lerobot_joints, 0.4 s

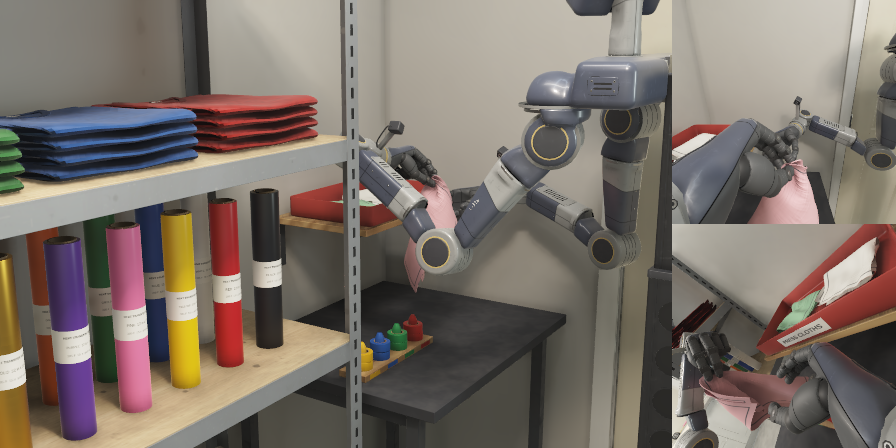R joints 11 8 5 99 79 -84 19, 441 -67 1080, -21 97 -10, 97 20 -11, 34, tips 15 23 124, 23 73 125, 6 72 125, -10 40 65, -21 39 59. L joints 17 45 -15 80 93 -109 -19, 431 58 1161, -52 -51 -69, -34 86 -38, 0, tips 15 -42 123, 23 -55 124, 5 -53 124, -10 -43 56, -22 -41 51. Torso joints 675. Base. Camera -527 1656 1490, 59 -77 -22, -79 -61 -2
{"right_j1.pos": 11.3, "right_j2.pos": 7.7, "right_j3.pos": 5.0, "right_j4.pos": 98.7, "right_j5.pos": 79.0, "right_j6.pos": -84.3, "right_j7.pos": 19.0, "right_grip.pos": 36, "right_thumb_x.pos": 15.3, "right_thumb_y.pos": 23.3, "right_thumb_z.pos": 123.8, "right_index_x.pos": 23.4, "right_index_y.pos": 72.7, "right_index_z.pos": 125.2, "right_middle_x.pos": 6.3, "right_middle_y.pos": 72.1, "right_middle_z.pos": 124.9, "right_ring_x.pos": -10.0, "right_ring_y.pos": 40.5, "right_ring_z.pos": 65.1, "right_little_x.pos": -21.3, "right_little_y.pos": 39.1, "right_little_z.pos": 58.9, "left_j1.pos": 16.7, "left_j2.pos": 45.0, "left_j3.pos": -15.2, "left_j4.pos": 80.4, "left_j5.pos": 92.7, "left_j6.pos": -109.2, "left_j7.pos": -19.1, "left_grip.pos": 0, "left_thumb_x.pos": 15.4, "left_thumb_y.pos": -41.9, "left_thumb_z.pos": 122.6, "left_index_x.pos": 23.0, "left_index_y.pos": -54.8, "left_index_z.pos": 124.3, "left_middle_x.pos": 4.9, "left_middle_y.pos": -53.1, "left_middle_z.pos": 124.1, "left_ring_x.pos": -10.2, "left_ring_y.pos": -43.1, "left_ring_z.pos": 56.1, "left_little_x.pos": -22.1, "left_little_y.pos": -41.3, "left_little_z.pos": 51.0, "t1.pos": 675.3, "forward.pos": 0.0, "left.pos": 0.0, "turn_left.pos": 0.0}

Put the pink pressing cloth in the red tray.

{"right_j1.pos": 10.3, "right_j2.pos": 12.8, "right_j3.pos": 3.6, "right_j4.pos": 92.3, "right_j5.pos": 81.4, "right_j6.pos": -90.5, "right_j7.pos": 22.3, "right_grip.pos": 42, "right_thumb_x.pos": 15.3, "right_thumb_y.pos": 18.9, "right_thumb_z.pos": 124.7, "right_index_x.pos": 23.4, "right_index_y.pos": 74.6, "right_index_z.pos": 124.9, "right_middle_x.pos": 6.3, "right_middle_y.pos": 74.1, "right_middle_z.pos": 124.9, "right_ring_x.pos": -10.0, "right_ring_y.pos": 40.5, "right_ring_z.pos": 66.2, "right_little_x.pos": -21.3, "right_little_y.pos": 39.3, "right_little_z.pos": 59.9, "left_j1.pos": 16.7, "left_j2.pos": 45.0, "left_j3.pos": -15.2, "left_j4.pos": 80.5, "left_j5.pos": 92.7, "left_j6.pos": -109.2, "left_j7.pos": -19.1, "left_grip.pos": 0, "left_thumb_x.pos": 18.0, "left_thumb_y.pos": -58.7, "left_thumb_z.pos": 114.9, "left_index_x.pos": 21.3, "left_index_y.pos": -45.9, "left_index_z.pos": 120.6, "left_middle_x.pos": 5.0, "left_middle_y.pos": -44.7, "left_middle_z.pos": 119.7, "left_ring_x.pos": -10.4, "left_ring_y.pos": -43.5, "left_ring_z.pos": 56.4, "left_little_x.pos": -21.8, "left_little_y.pos": -41.3, "left_little_z.pos": 51.0, "t1.pos": 675.4, "forward.pos": 0.2, "left.pos": 0.0, "turn_left.pos": 0.0}
